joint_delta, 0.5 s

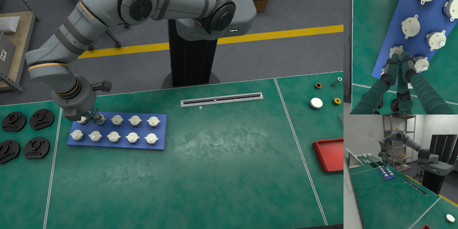R joints 1 62 51 64 -21 76 -52, 434 -422 863, 0 0 -100, 53 85 0, 9. Torso joints 695. Base. Camera 754 -163 1528, -42 0 -91, 10 99 -4

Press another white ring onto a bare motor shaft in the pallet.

R502497498499498505500498
